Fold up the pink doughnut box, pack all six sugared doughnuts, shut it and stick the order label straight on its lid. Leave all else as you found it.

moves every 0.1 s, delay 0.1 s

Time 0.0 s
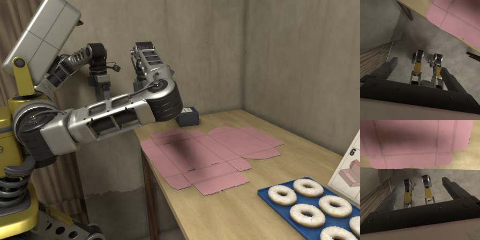C518 R473564464500600500555500416110e490534399 L420564506500600500555500417110e369526555

hold
B500500494
B500500480
B500500462
R501500499 L501500499 B500500448
B500500440
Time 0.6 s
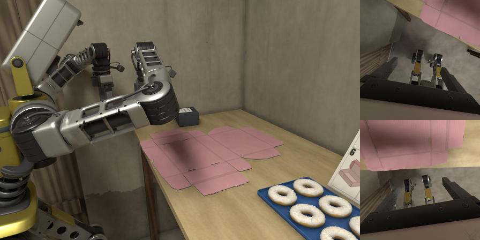C518 R475564455500600500546500411110e486534387 L427564502500600500547500411110e381526555

R500500499 B500500441
B500500450
B500500465
B500500484
R500500502 L499500501
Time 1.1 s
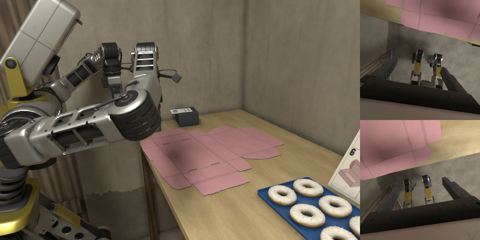C518 R477564438500600500532500405110e477534371 L437564493500600500532500405110e400526553

hold
hold
R500500499
hold
hold
hold
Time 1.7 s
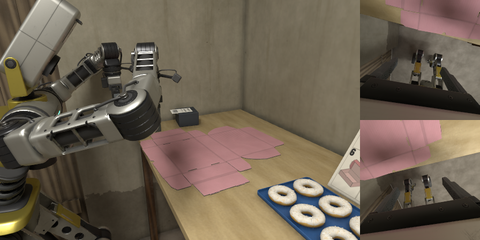C518 R477564439500600500532500405110e478534371 L437564493500600500532500405110e399526553

R500501500
Re501498499 L500501500e500498501
Re501496499 Le500496502
Re501495498 Le500494502
Re501494498 Le500493502
Re501492497 Le500491502
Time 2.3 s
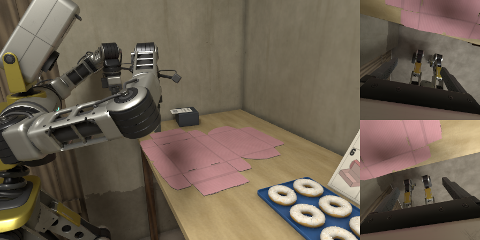C518 R477564439500600500532500405110e478532370 L437564493500600500532500405110e400523554

R500501500e501491497 Le500490503
Re502491497 Le500489503
Re502490497 Le500488503
Re501489497 Le501488503
Re501489497 Le501488502
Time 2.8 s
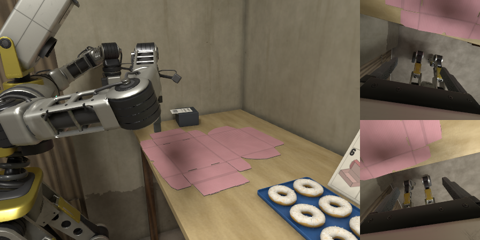C518 R477564439500600500532500405110e479526369 L437564493500600500532500405110e400517555

Re501490498 Le501489502
R500500500e501490498 Le501489502
Re501489498 Le501489502
Re500490498 Le501490501
R500500500e500492499 Le500491501
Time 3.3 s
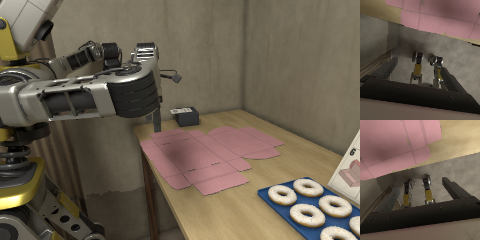C518 R477564439500600500532500405110e479521368 L437564493500600500532500405110e401511556

R500499500e500494499 L500499500e500493501
Re500495499 Le501495501
hold
hold
hold
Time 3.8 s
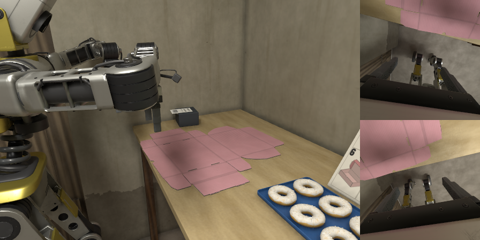C518 R477564439500600500532500405110e479519368 L437564493500600500532500405110e401509556

hold
hold
hold
R496510499501500496487 L515509504
R491521499503500492474 L529518507500499500500
R489526499504500491500 L535521508
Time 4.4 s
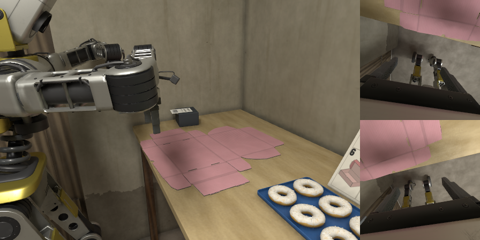C518 R476569439506600502532500405084e479520366 L443567495500600500533500406110e404512555

R489525499504500491488 L535520507500499500500
R488526498504500491500 L534520507e517506492
R489526498504500491487 L534521507500499499500
R490526498503500491500 L534520507500498499500
R490526499503500490487 L534520507
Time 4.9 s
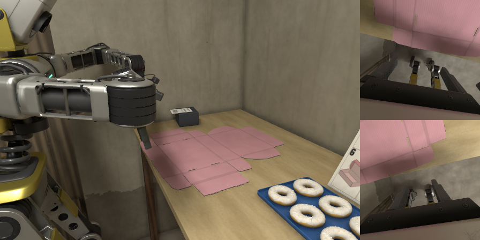C518 R470582438523597508532500405059e478527365 L461578498500600500535500406110e413516551

R489526499504500490500 L534520507
R488525499504500491487 L533521507500499500500
R489525498504500491500 L533521507
R489525497504500491487 L533521508501499499500
R489525497503500491500 L534520507501499499500
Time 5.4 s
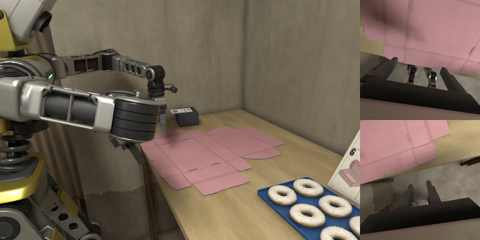C518 R464596438540591514532500405020e478537368 L479589501499600500537500407110e422523543

R490525498503500491490 L534520506500499499500e519509481
R495528499502500494500 L535521507500499499500e520510478
R500532500501500498490 L535522507500499499500e521513475
R504534501 L535521506500499500500
R504532501 L532518506
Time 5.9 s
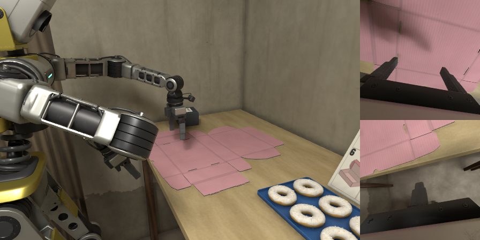C518 R462612437548587516532500405000e475547371 L498601504499600500538500408110e433530529

R502519501 L520511504500499499500
hold
R500500500
hold
L501502500
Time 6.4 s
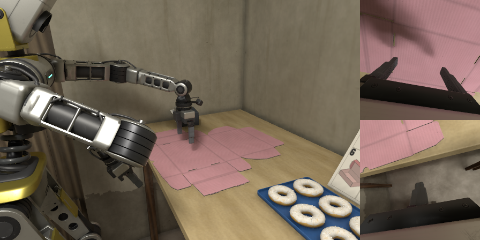C518 R463617438548587516532500405000e474549371 L503604504500600500539500408110e436532524

L500510501
L500519500
L501524500
L501523500
L500517500
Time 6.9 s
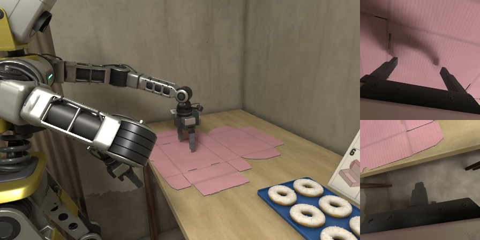C518 R463617438547587516532500405000e475549371 L503613505500600500539500408110e436538521

L500510499
L500506500
L501505501
hold
hold
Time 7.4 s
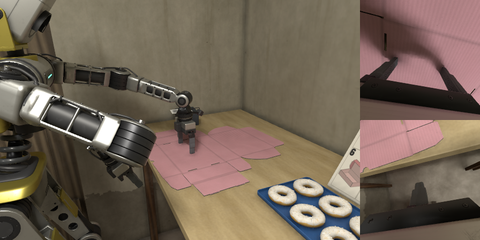C518 R462617438548586516532500405000e474549371 L503615505500600500539500408110e436539520

L500504498
L500503495
L499503489500501500500
L498503484500502500500
L497503483500502500500
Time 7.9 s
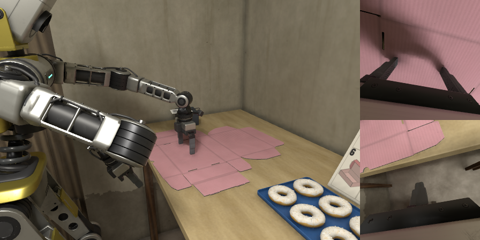C518 R463617438548587516532500405000e475549371 L503615501500600500538500408110e437539519

L497503484500502500500
L498503483500503500500e503498495
L498503483
L498503483500503501500
L497503484
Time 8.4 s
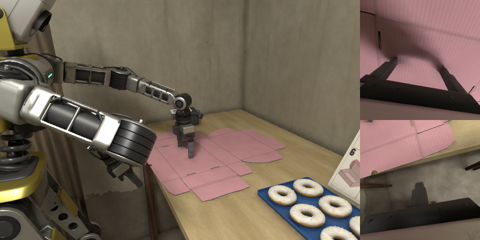C518 R463617438548587516532500405000e474549371 L502615493500600500535500406109e438538517

L497502485500502500500
L497502485500503500500
hold
L499502496
hold
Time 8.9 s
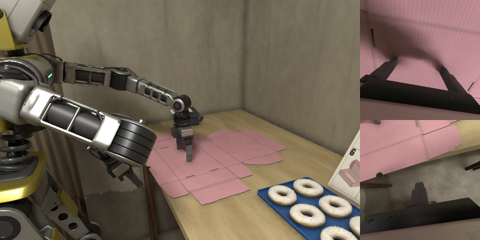C518 R463617438547587516532500405000e474549371 L501615488500600500532500405110e438539516

hold
R512510504500496500500
R522518508500493500500
R523514508500495500500
R517504507
R514500506
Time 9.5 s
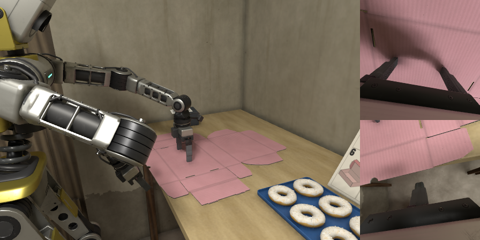C518 R470622440546587519538500407000e475547370 L501615487500600500532500405110e438538516

R513498506
R508494503
R502489501
R499487499
R500488499
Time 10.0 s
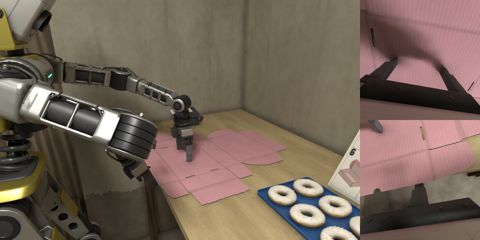C518 R474619442546587519538500407000e476544370 L501615487500600500532500405110e438539516

R501489501
R502490502
R503489502 L500502500
R505488503
R505489503
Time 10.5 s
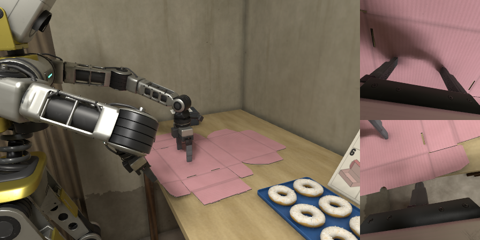C518 R475613442546587519538500407000e477541369 L501615487500600500532500405110e438539516

R505490503
R507489503
R508489504
R509490505
R510491505
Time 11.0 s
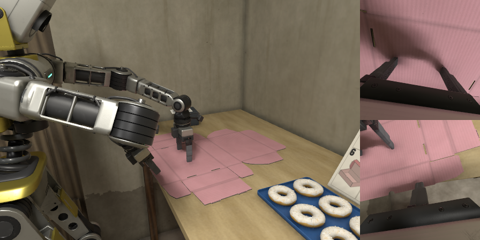C518 R478607444546587519538500407000e478537369 L501615487500600500532500405110e438539516

R511492505
R512492506
R514493506
R515495506
R514498506
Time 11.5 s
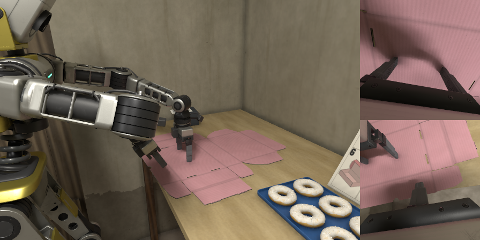C518 R485603446546587519538500407000e479534370 L501615487500600500532500405110e438539516

R513500506
R513501506
R512501506
R511502506
R511503505
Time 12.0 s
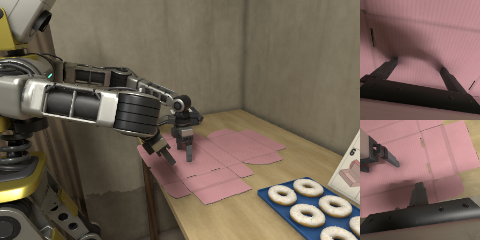C518 R492603449546587519538500407000e479534372 L501615487500600500532500405110e438539516

R510504504
R508504503
hold
hold
hold
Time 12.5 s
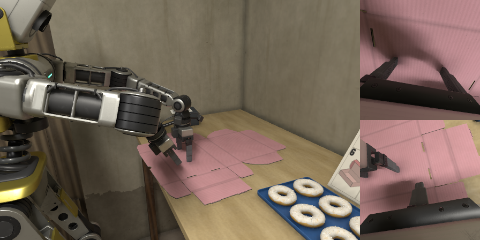C518 R496605451546587519538500407000e479534372 L501615487500600500532500405110e438539516

R484502503501499497500
R467503506503499495500
R459504507503499494500
R460504507503500493500 L500503501
R459505508503500493500
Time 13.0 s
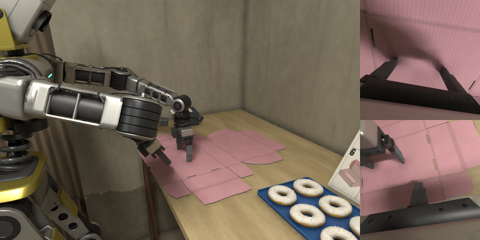C518 R483606453552582522539500408000e478540378 L501615487500600500532500405110e438539516

R459504507503499494500
R459504507503499494500e494515531 L500504501
R461507508503499494500e493509541
R471515514503500493500e490505547
R482522519504500492500e486505547
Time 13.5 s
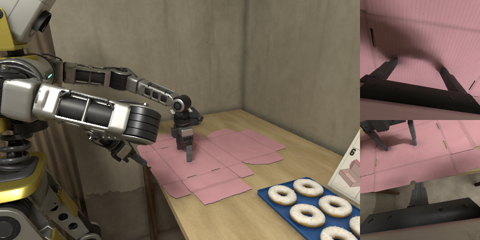C518 R461609459562574527540500408000e475547398 L501615487500600500532500405110e438539516

R487526522504500492500e482505547
R489526522503500493500e479505544
R497522520502500496500e484504530
R505518516e491503514
R510511511500500500500
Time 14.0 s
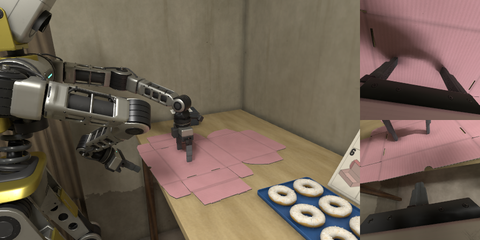C518 R457621470571564530540500408000e468549416 L501615487500600500532500405110e438539516

R511504507
R511501505
R511500505
R507500503
R503500501
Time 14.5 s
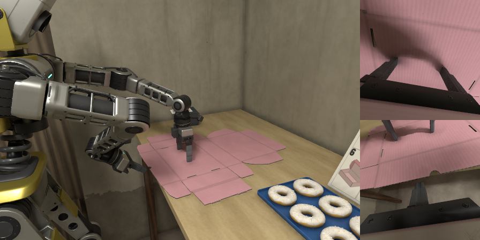C518 R463623473571564530540500408000e468548416 L501615487500600500532500405110e438539516

hold
hold
R502496501
R503493501
R503491501
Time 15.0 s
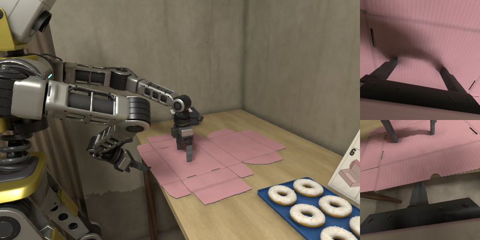C518 R464622473571564531540500408000e469547416 L501615487500600500532500405110e438539516

R501491501
R501491501
R502491501
R502490501
R503490502
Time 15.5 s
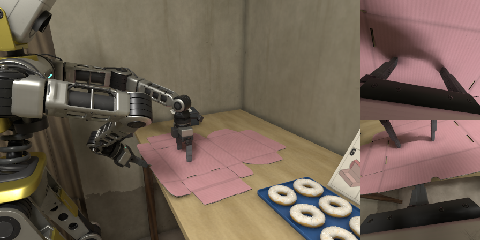C518 R464617474570564530540500408000e470544415 L501615487500600500532500405110e438539516

R504490502
R505489502
R507487503
R508486504
R510487504
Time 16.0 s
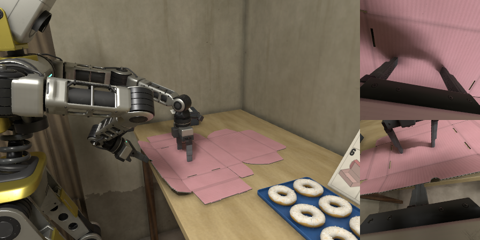C518 R466611474570565530540500408000e472539414 L501615487500600500532500405110e438539516

R510489505
R508493504
hold
hold
R507495503
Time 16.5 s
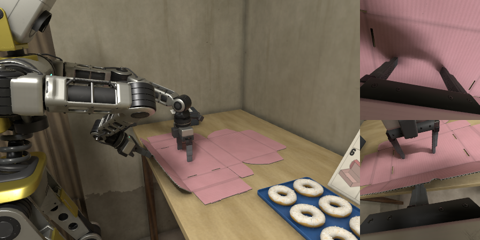C518 R468608475570565530540500408000e473537414 L501615487501600500532500405110e438539516

R511492505
R514491507
R515492508
R516493508
R517495508
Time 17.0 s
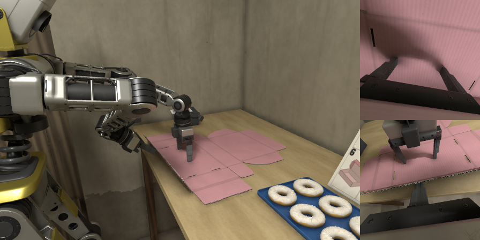C518 R473605478570565530540500408000e474533413 L501615487501600500531500405110e438539516

R517497508
R516499507
R515501506
R514503505
R513505505
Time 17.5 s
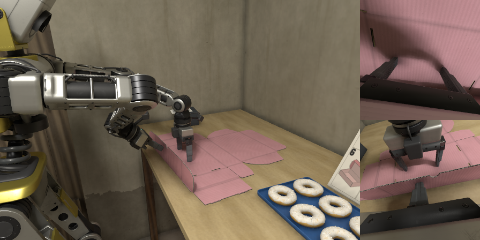C518 R480604481570564531540500408000e475532412 L501615487501600500531500405110e438539516

R511506504
R508506502
R506505501
hold
R503504500
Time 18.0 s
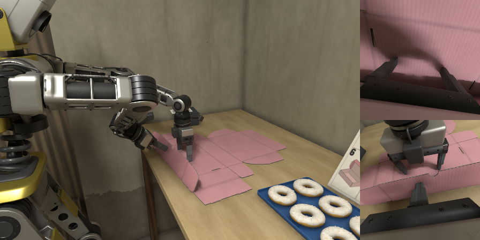C518 R483605482571564531540500408000e475532412 L501615487501600500531500405110e438539516

hold
hold
R497500497
R493497495
R489496493
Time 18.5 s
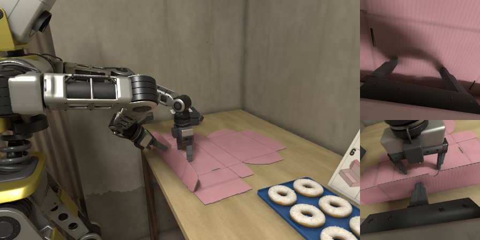C518 R482605482570564531540500408000e475532412 L501615487501600500531500405110e438539516

R487496491
R484497491
R483499492
R483501493
R485502493
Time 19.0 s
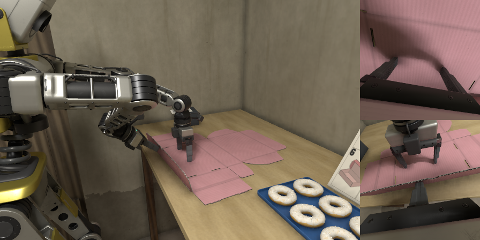C518 R473603478570564531540500408000e474532412 L501615487500600500532500405110e438539516

R491502496
hold
R500501500
hold
R500501498
R501503490e504503491
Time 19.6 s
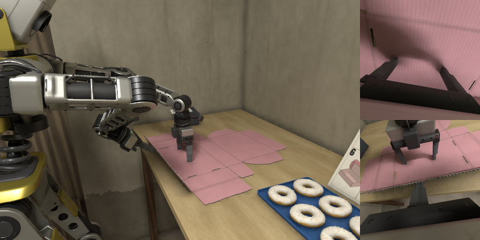C518 R471604477571564530540500408000e474533413 L501615487500600500532500405110e438539516

R503506482
R504508478
R505507477
R510505474
R515503471
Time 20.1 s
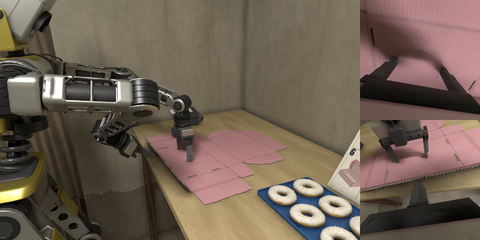C518 R472607466570564531540500408000e477534404 L501615487500600500532500405110e438539516

R517503469
R516503471e507479484
R510502481e503480497
R504501494e500490503
Re500498501
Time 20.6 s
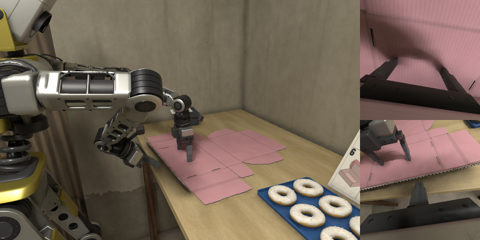C518 R478608453570564531540500408000e480527397 L501615487500600500531500405110e438539516

hold
hold
hold
hold
R505498496
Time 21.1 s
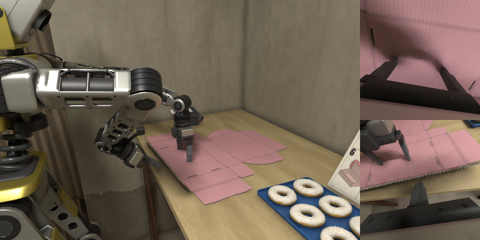C518 R478608453570564530540500408000e480527397 L501615487500600500531500405110e438538515

R511496493500500501500e503487491
R515493496498500503500
R515490503497500505500
R516490507497500506500
R517493508497500506500
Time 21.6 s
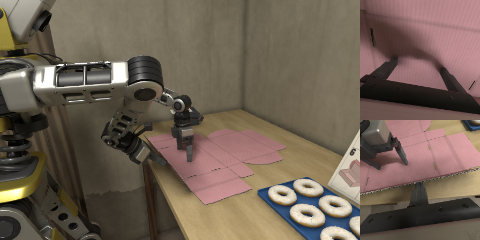C518 R485604452566570528540500408000e480518393 L501615487501600500531500405110e438539516

R518497509497500506500e501492491
R519500509497500506500e502500488
R518503508498500506500
R517505508498500506500
R515507507497500505500
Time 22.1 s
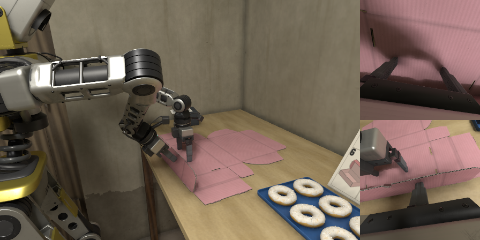C518 R494604456557578525540500408000e481516389 L501615487501600500531500405110e438538515

R514508507497500505500e500506500
R514508506498500504500e501512496
R514507506499500503500e501510497
R515505506499500501500
R514504506
